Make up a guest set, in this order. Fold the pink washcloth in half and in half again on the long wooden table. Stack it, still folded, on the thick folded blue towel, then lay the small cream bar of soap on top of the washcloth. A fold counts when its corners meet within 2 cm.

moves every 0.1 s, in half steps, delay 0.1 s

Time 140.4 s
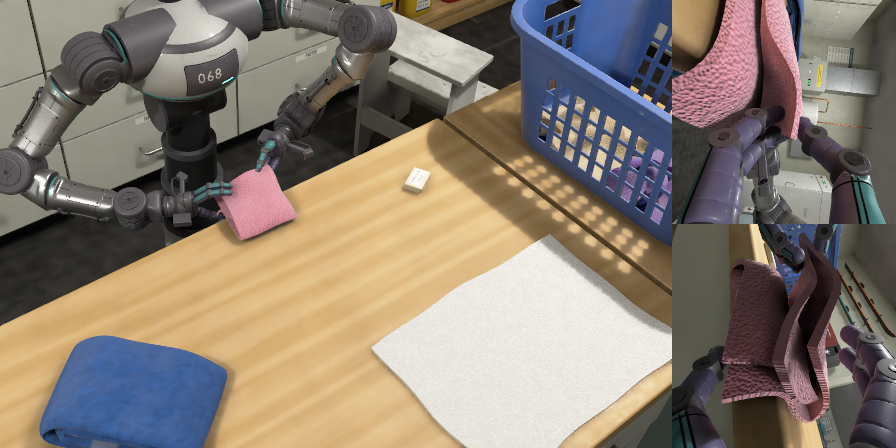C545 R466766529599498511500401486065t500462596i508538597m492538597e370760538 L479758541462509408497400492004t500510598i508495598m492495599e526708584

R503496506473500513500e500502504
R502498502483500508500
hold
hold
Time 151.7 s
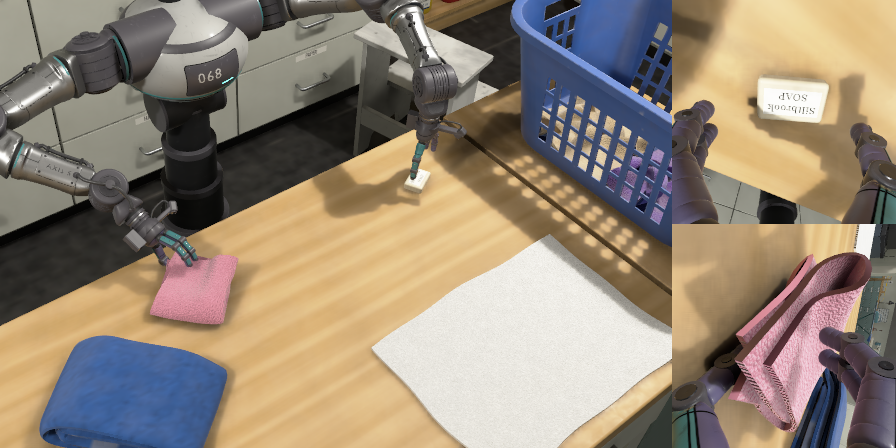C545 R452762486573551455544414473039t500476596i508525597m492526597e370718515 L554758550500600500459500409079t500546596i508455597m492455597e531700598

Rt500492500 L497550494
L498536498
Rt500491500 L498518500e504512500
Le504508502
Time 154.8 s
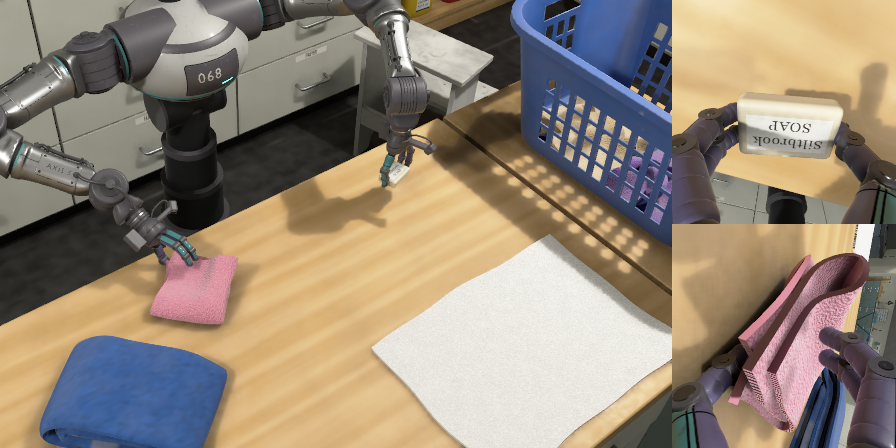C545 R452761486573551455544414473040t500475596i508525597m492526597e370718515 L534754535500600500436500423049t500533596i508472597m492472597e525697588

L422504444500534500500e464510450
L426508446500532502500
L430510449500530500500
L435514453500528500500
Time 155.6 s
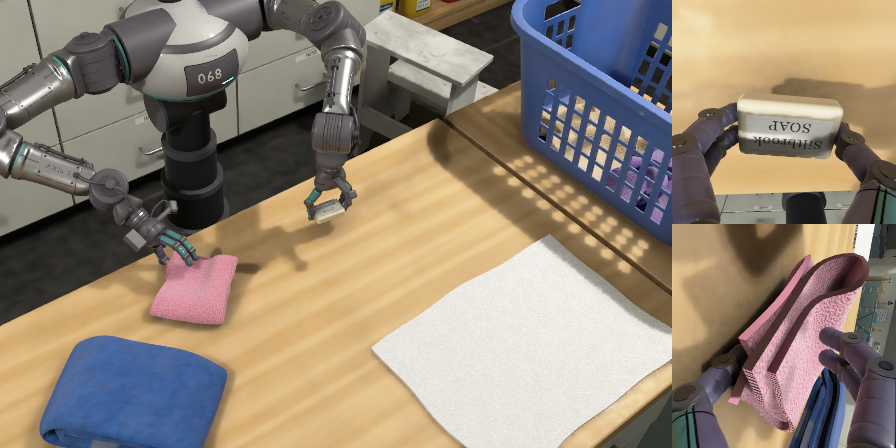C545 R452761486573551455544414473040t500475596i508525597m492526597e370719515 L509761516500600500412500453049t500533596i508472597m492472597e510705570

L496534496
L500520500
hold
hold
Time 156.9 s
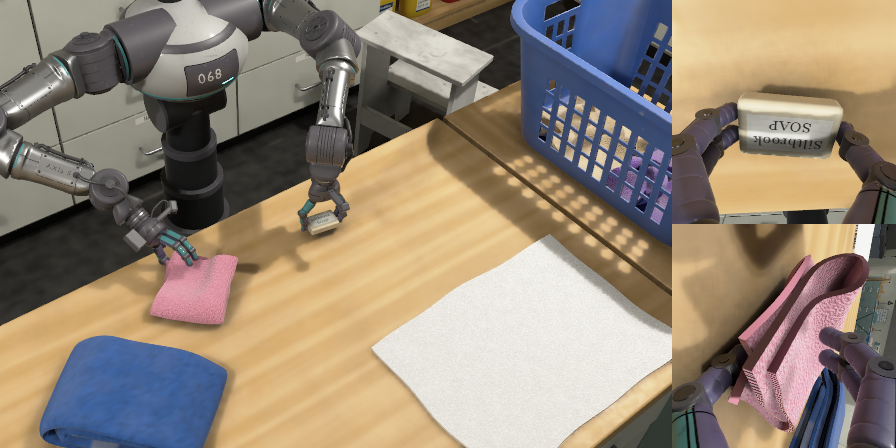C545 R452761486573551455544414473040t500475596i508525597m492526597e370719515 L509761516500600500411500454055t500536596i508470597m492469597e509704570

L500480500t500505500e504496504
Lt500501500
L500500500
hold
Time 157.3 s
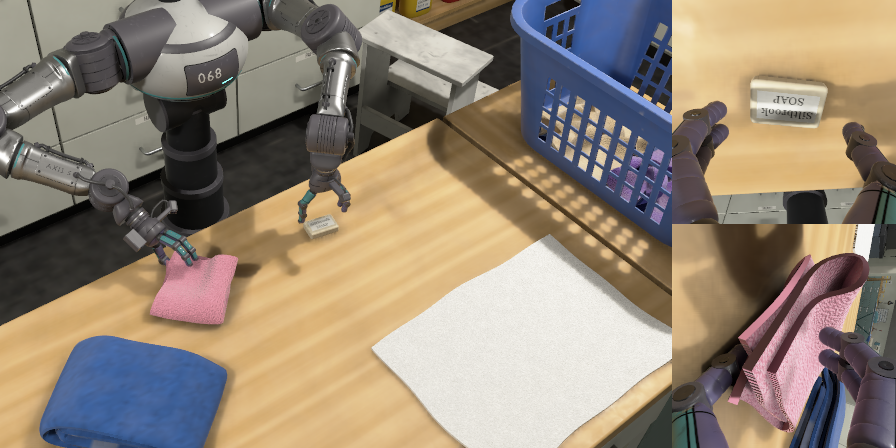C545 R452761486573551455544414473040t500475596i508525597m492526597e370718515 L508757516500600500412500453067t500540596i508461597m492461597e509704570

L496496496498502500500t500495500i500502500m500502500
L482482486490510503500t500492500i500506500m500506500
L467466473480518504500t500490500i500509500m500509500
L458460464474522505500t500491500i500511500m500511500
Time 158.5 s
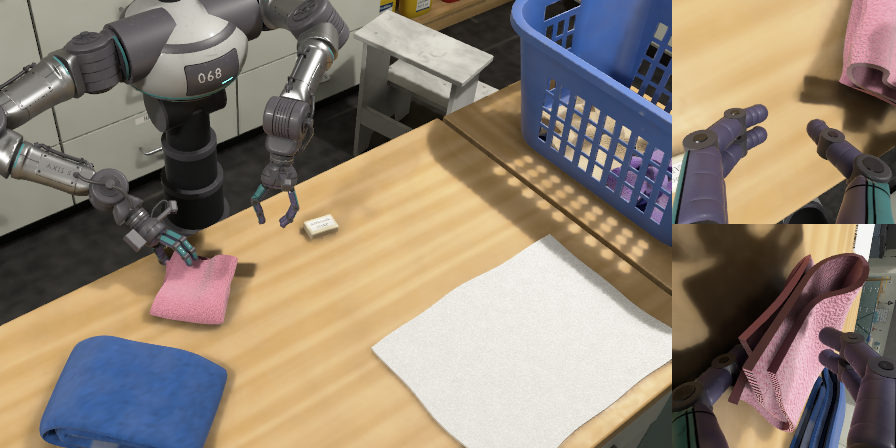C545 R452761486573551455544414473040t500475596i508525597m492526597e370718515 L485745496489590457401487498019t500517596i508486597m492487597e503700568

L456504463471522495500t500496499i500503499m500503499
L456506463471522493500t500490497i500508498m500508498
L456508463471520493500t500498500i500501500m500501500
L456512463471518491500i500498501m500498501
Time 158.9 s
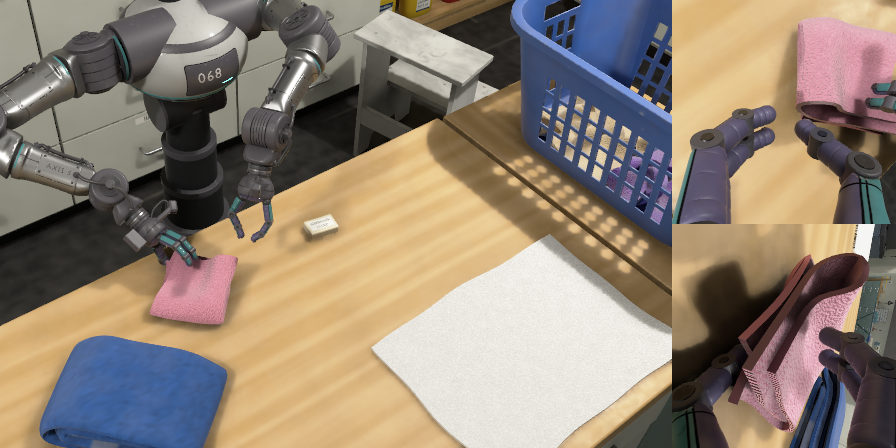C545 R452761486573551455544414473040t500475596i508525597m492526597e370718515 L475747487485578439402495518008t500510595i508491596m492491596e499703565

L458514466473518491500
L474510479483512496500
hold
hold
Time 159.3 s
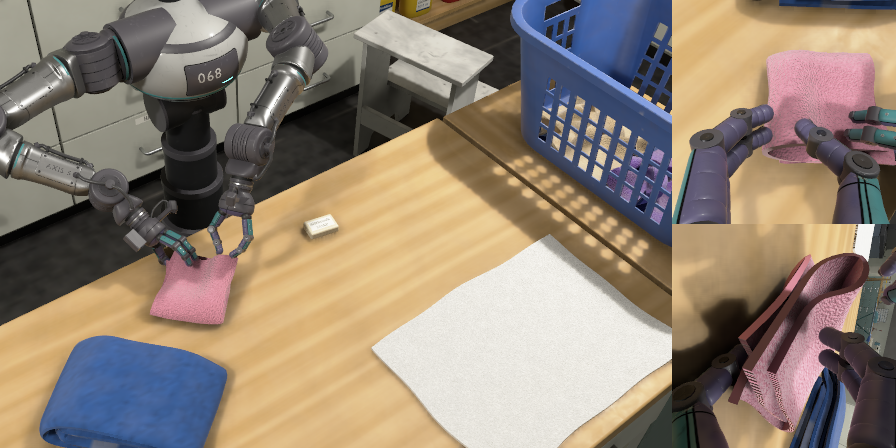C545 R452761486573551455544414473040t500475596i508525597m492526597e370718515 L470749483482572433403500525012t500512596i508488597m492488597e495706563

hold
L500514500
L498528500
Rt500490499 L496530500
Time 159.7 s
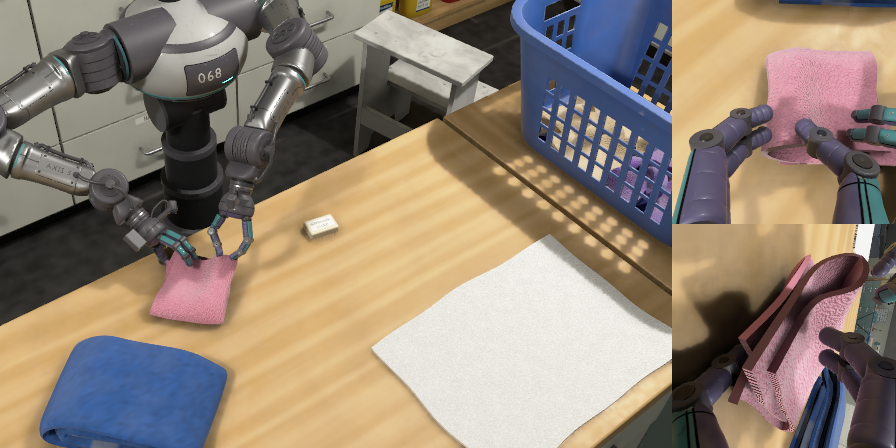C545 R452761486573551455544414473040t500475596i508525597m492526597e370718515 L470751483482572433403500525012t500512596i508488597m492488597e495707563

L496528500
L494524501
R498502500 L494522501
L492520501
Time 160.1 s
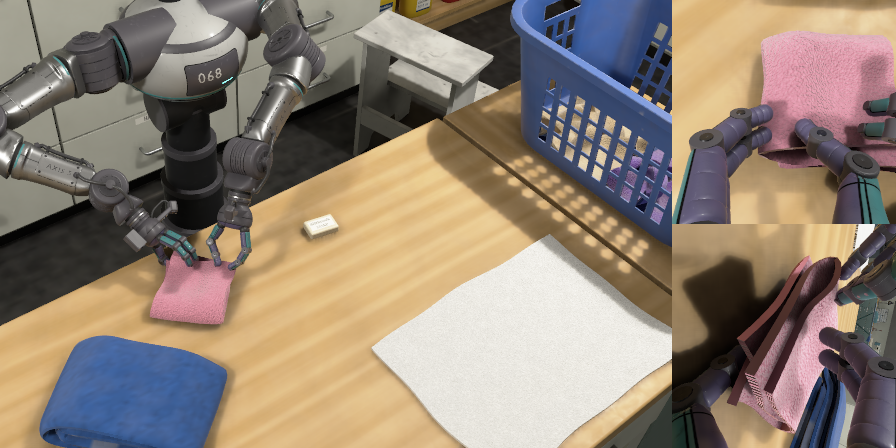C545 R452761486573551455544414473040t500474595i508525597m492526597e370718515 L469757483482572433403500525013t500512596i508488597m492488597e493710562

Rt500490501 L492518501
L494516501
L494514501
L496508500
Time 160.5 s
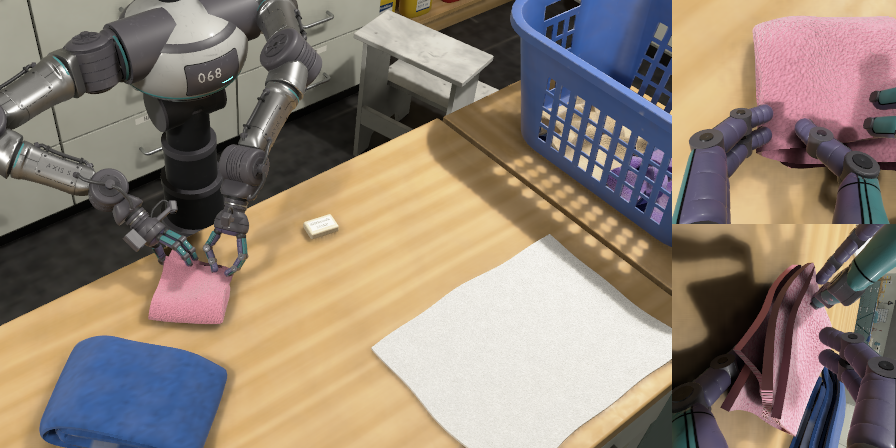C545 R452761486573551455544414473040t500474596i508525597m492526597e370718515 L467761483482572433403500525013t500512596i508488597m492488597e492712562

hold
hold
R499504492500494502500
R496502484500486502500t500491500
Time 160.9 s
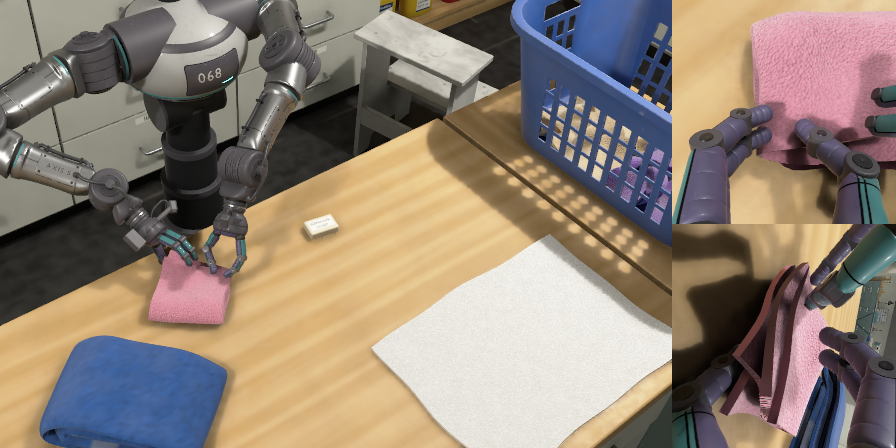C545 R452761485574552458545415474040t500474596i508525597m492526597e370718515 L467761483482572433403500525013t500512596i508488597m492488597e492712562

R496502480500486500500
R498502480500488498500
Rt500491501 L502490500
R499502494 L504480502e510492503
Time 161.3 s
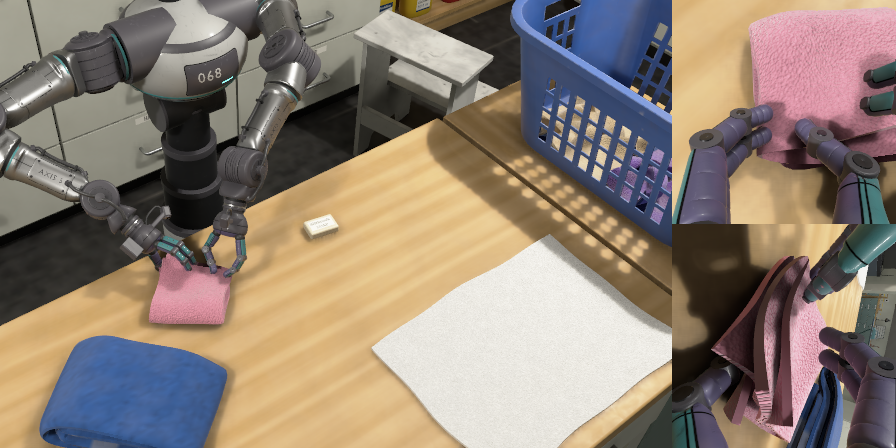C545 R452761483577551463546414477041t500474596i508525597m492526597e370717515 L467760483482572433403500525013t500512596i508488597m492488597e492711562

L504478502
L506480501
Rt500492500 L506478503
L507476505
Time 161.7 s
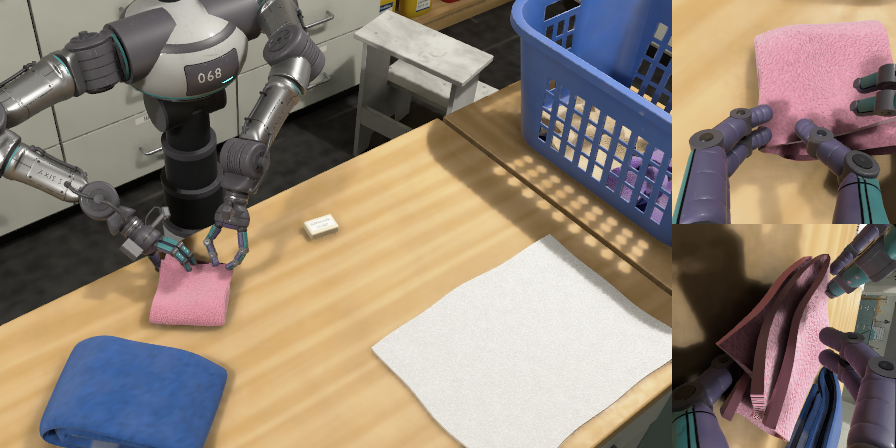C545 R451761483577551463546414477041t500474596i508525597m492526597e370717515 L468755484482572433403500525013t500512596i508488597m492488597e494709563

L507474507
L507474509
L505484506
hold
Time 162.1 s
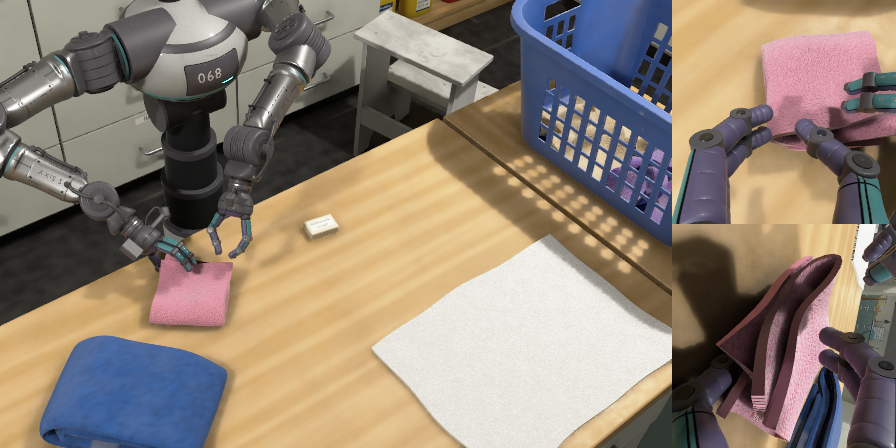C545 R452761483577551463546414478041t500474596i508525597m492526597e370717515 L470751485482572433403500525013t500512596i508488597m492488597e496704564

hold
Rt500493500 L500500500
L500500502500498498500t500502500i500499500m500499500
L500500514495490494500t500505500i500495500m500495500
L499500528491482491500t500508500i500492500m500492500e475442513
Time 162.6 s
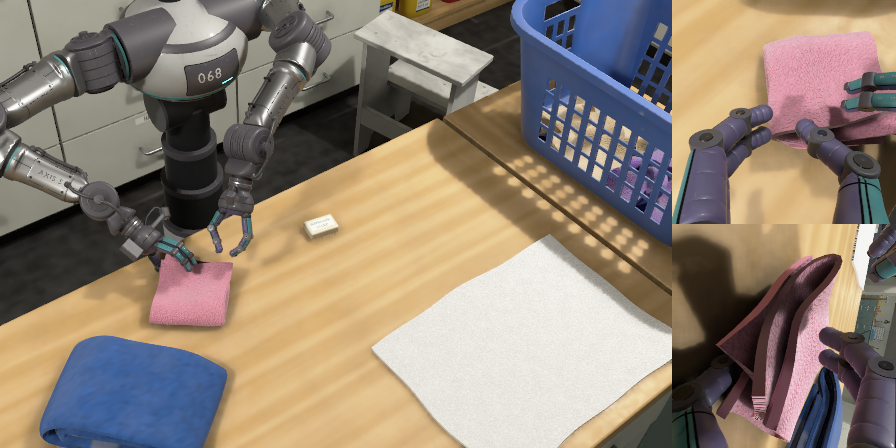C545 R452761482577551463546414477040t500474596i508525597m492526597e370717515 L470751487488571430402503520018t500515596i508486597m492486597e495701565

L502502536491480489500t500510500i500490500m500490500e467440514
Rt500493501 L500506538493480489500t500511500i500489500m500489500e499474510
L498508534491478489500t500511500i500488500m500488500e541520504
L495506527487480491500t500512500i500488500m500488500e556552498
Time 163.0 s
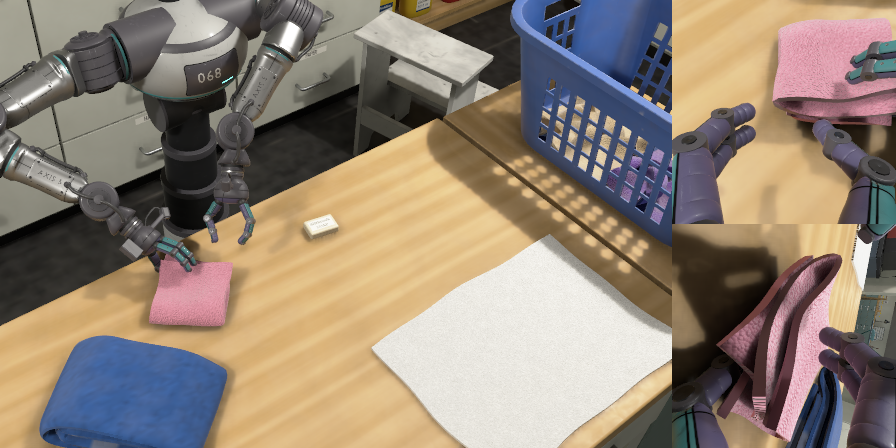C545 R451761482577551463546414478040t500474596i508525597m492526597e370717515 L470752494502567426401511507040t500526596i508475597m492475597e495696567

L493508513489486495500t500512500i500488500m500488500e536552494
L492514501t500512500i500488500m500488500e511536493
L492518497t500511499i500488499m500488499e499526492
Rt500493500 L491518495t500511499i500489499m500488499e495522492
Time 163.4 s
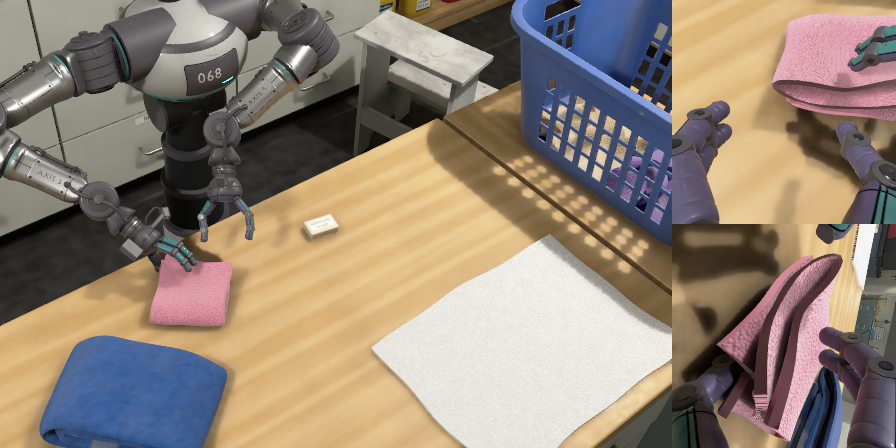C545 R451761482577551463546414477040t500474596i508525597m492526597e370717515 L468754496509564423401514500070t500541596i508460597m492460597e500704565

L491518493t500509500i500491500m500491500e495524492
L491518493t500506500i500494500e495526492
L491516493i500498500m500498500e495524494
L491514493e496520496
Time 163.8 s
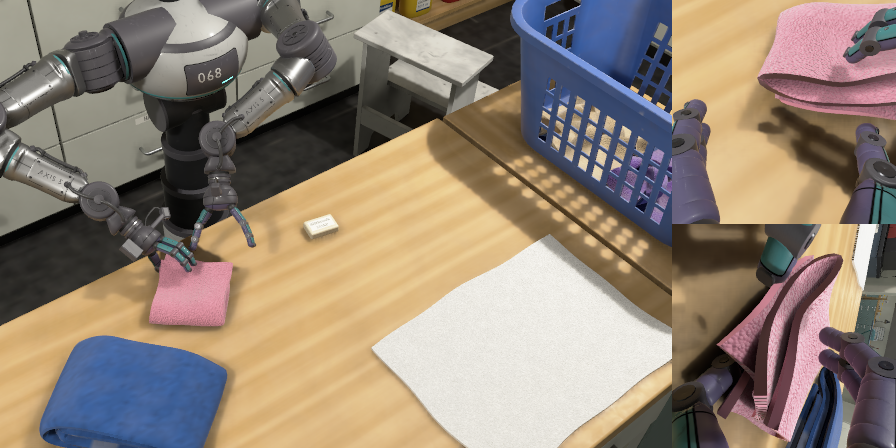C545 R451761482577551463546414478040t500475596i508525597m492526597e370717515 L466758494508564423401514500083t500550596i508451597m492451597e499710564

Le496512496
hold
hold
L499502490
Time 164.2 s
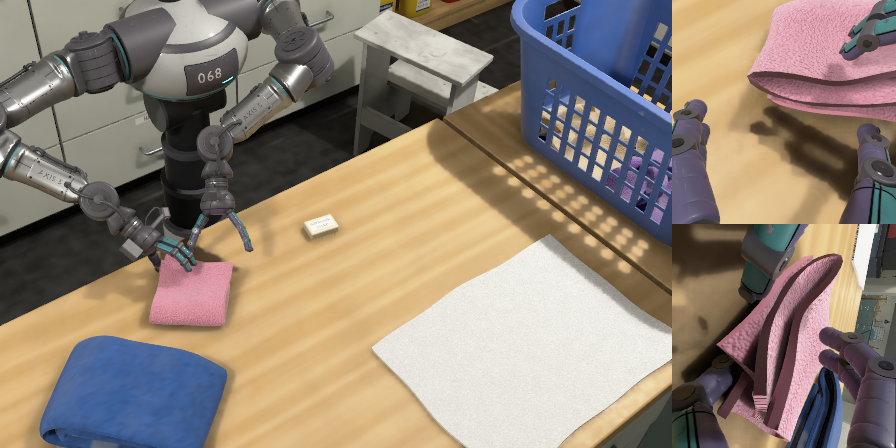C545 R451761482577551463546414478040t500474596i508525597m492526597e370717515 L465759494508564423401514500083t500550596i508451597m492450597e498711563

L498506480e491522495
L500510480e493530495
L500514486e494522497
L499514490e494518497
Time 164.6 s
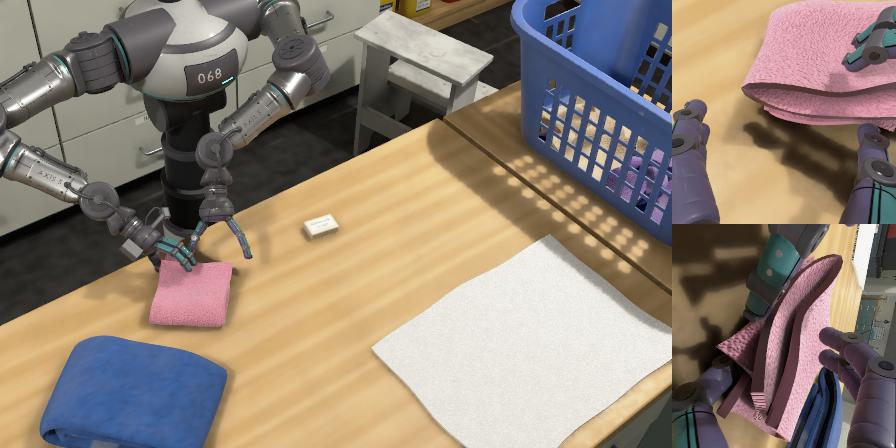C545 R451761482577551463546414478040t500474596i508525597m492526597e370717515 L465761490508564423401514500083t500550596i508451597m492450597e496716562

L499516494e498522498
L502514496e500524500
L502512498e502518502
L500508500e500510500
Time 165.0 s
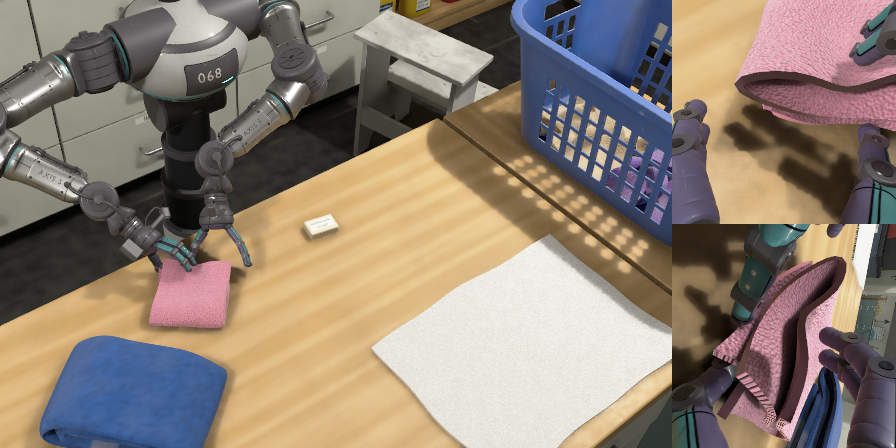C545 R451761482577551463546414477040t500474596i508525597m492526597e370717515 L465764489508564423401514500083t500550596i508451597m492450597e496720562

L500504500e500506500
hold
hold
L498500496
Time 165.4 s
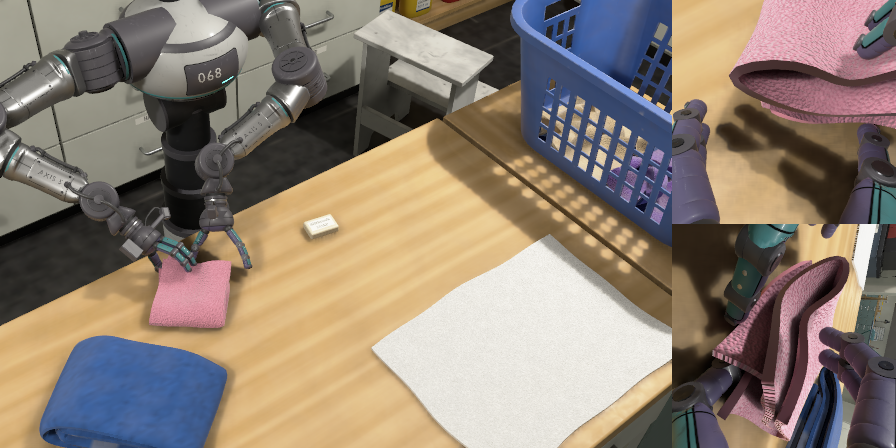C545 R451761482577551463546414478040t500475596i508525597m492526597e370717515 L465765489508564423401513500083t500550596i508451597m492450597e496721562

L493500495e494510499
L491500495e494514499
L492500497e492512497
L492500497e494504501
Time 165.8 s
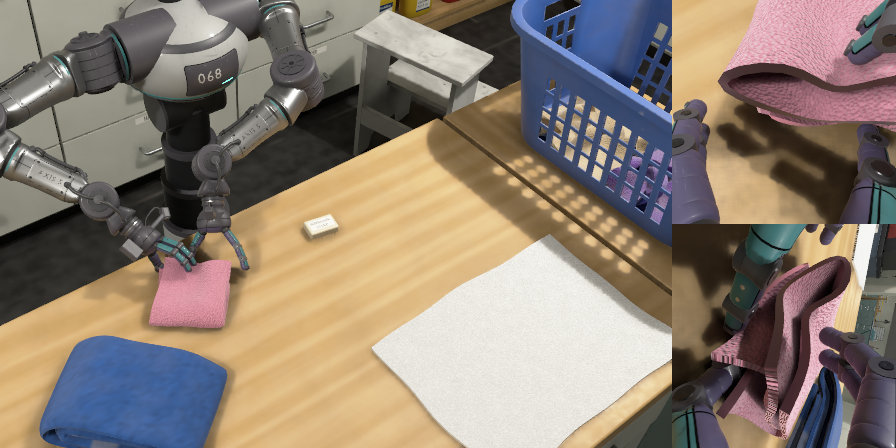C545 R451761482577551463546414478040t500474596i508525597m492526597e370717515 L464765488509564423401514500083t500550596i508451597m492450597e495723562

L492500499e494504499
L492500499
L492500499
L494500499
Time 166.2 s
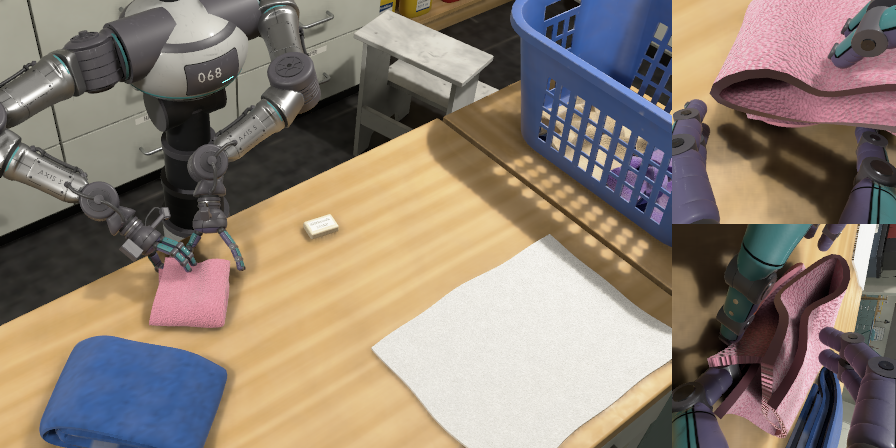C545 R451761482577551463546414478040t500475596i508525597m492526597e370717515 L462765488508564423401514500083t500549597i508451597m492450597e494723562

hold
hold
L500494500t500503499
L500488502
L502488504t500504498
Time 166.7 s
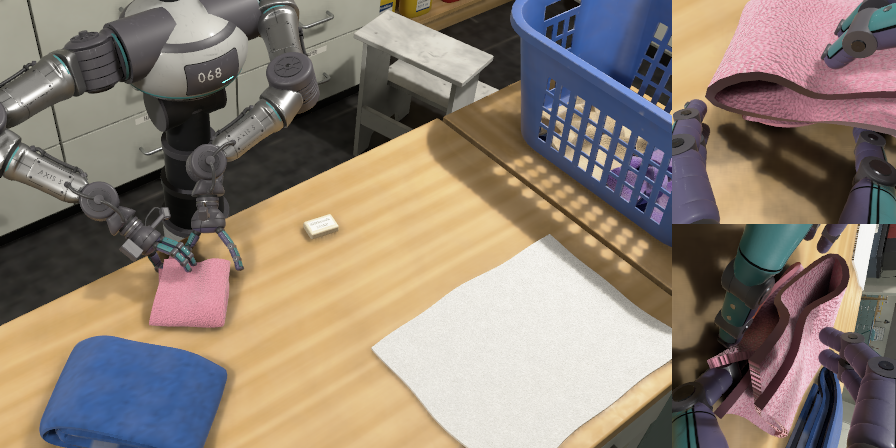C545 R451761482577551463546414478040t500475596i508525597m492526597e370717515 L462764488508564423401514501083t500549597i508451597m492450597e494723562

L503490506
L501492508t500501499
L501492512t500499500
L503492514
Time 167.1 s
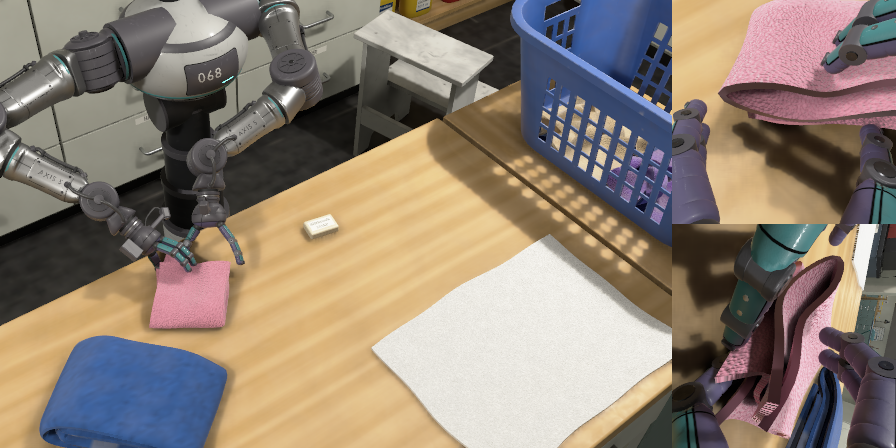C545 R451761482577551463546414478040t500475596i508525597m492526597e370717515 L462762490508564423401513500083t500551595i508451597m492450597e496721562

L504492516t500499501
L504492518
L506492517
L503494512
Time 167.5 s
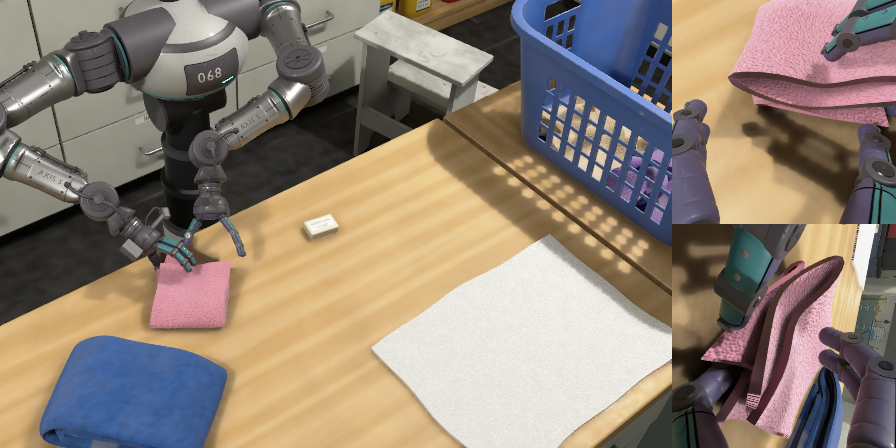C545 R451761482577551463546414478040t500475596i508525597m492526597e370717515 L463760494508564423401514500083t500550596i508451597m492450597e499719563

Rt500492500
hold
hold
L515508494490512499500
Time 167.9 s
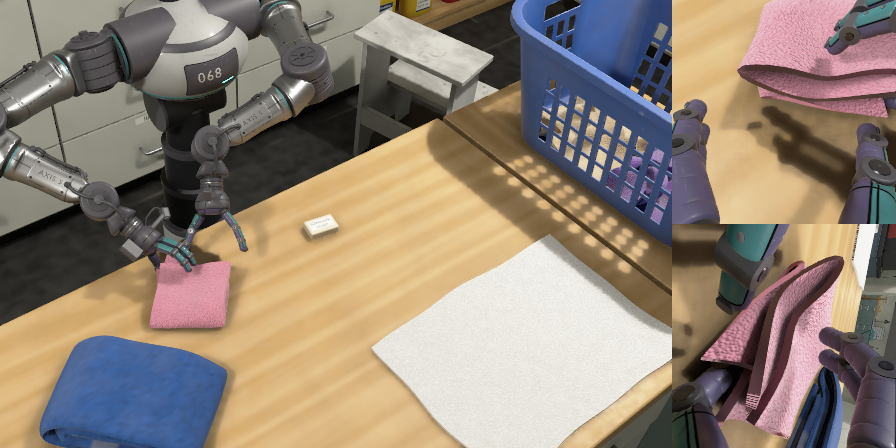C545 R451761482577551463546414478040t500474596i508525597m492526597e370717515 L463760494508563423401514501083t500550596i508451597m492450597e500719564

Rt500492501 L531516491480522500500e545530521
L533518488476526503500e547546525
L525516485478528504500e537548524
L518516482478528504500e527544523
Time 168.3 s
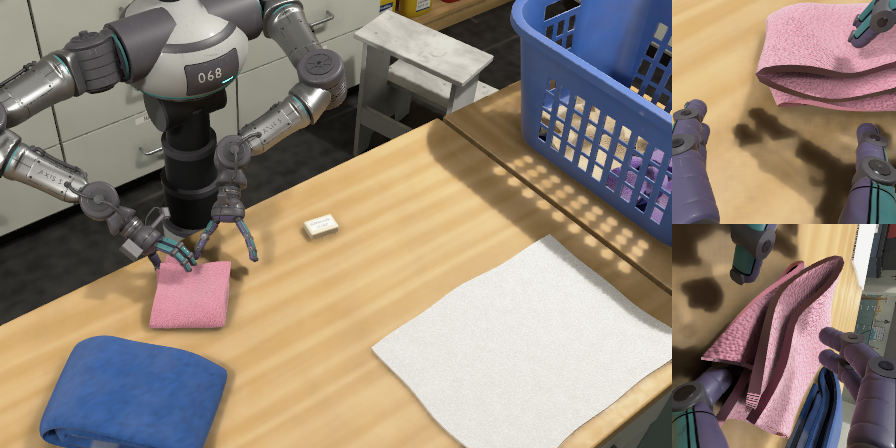C545 R451761482577551463546414478040t500474596i508525597m492526597e370717515 L469763491491550414403513518083t500550596i508451597m492450597e508727568

L516514482478526504500e518544520
L512512483484520504500e507534513
L510506483492512503500e499524506
L506502483496506500500e492514499
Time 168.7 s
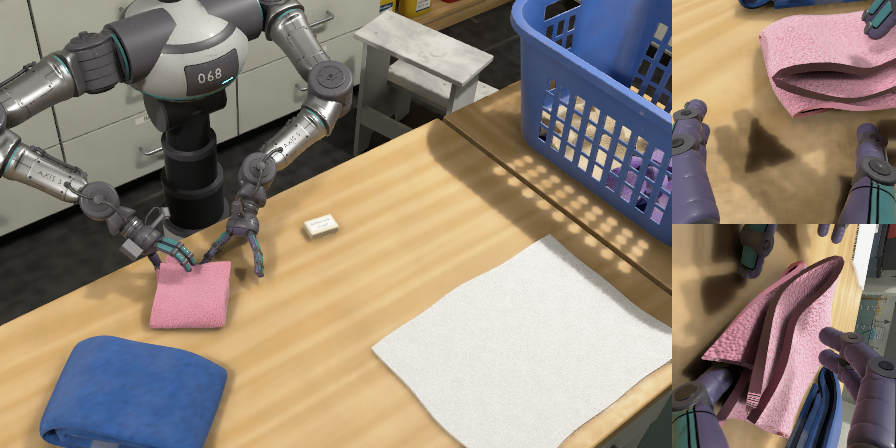C545 R451761482577551463546414478040t500474596i508525597m492526597e370717515 L472765487479541411405514529083t500550596i508451597m492450597e510734571

L502502484e490508497
Rt500493500 L500500486e489504495
L498498486e490504497
L499496490
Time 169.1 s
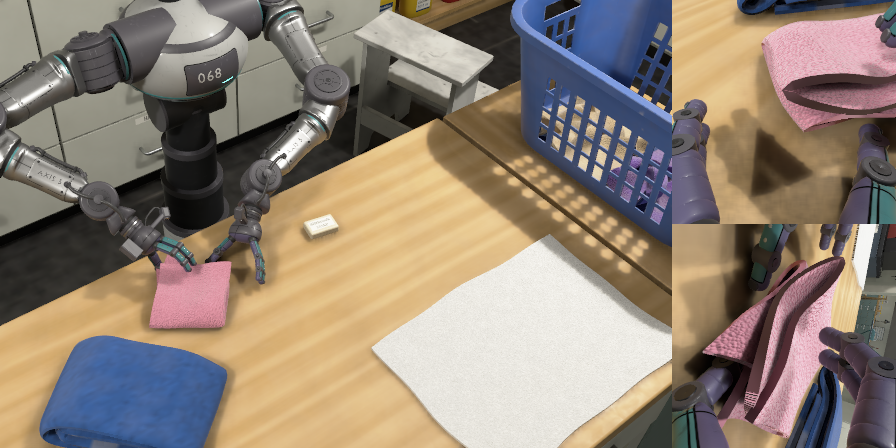C545 R451761482577551463546414478040t500474596i508525597m492526597e370717515 L472765485478540411406514530083t500551596i508451597m492450597e508735570

L499492494t500499500
L501490494
L501490494e498500498
L499488494e498504502
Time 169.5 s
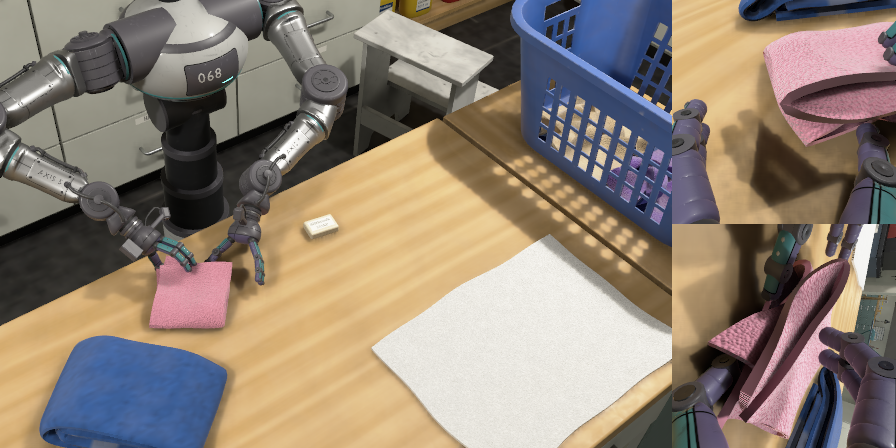C545 R451761482577551463546414478040t500475596i508525597m492526597e370717515 L472763483478540411405514529083t500550596i508451597m492450597e507735569

L499488494
L499488494
Rt500493500 L500488496
L500490496
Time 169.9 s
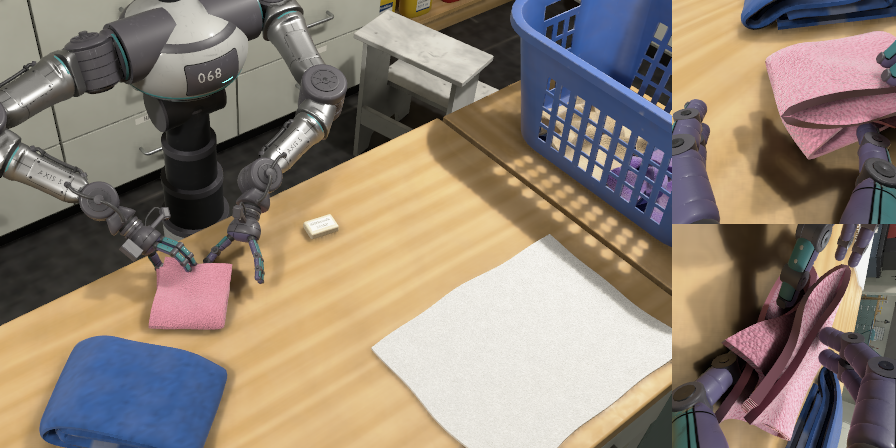C545 R451761482577551463546414478040t500474596i508525597m492526597e370717515 L472761482478540411405514529083t500550596i508451597m492450597e507734569

L500496498
hold
hold
L508504497
L513508495
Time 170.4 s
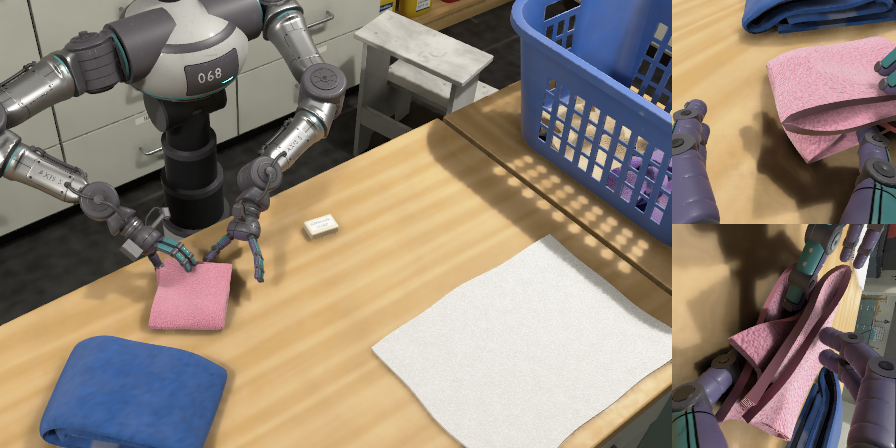C545 R451761482577551463546414478040t500474596i508525597m492526597e370717515 L472760482478540411406514530083t500550596i508451597m492450597e507733569

L511510495
L508510495
L506512495
L502512496
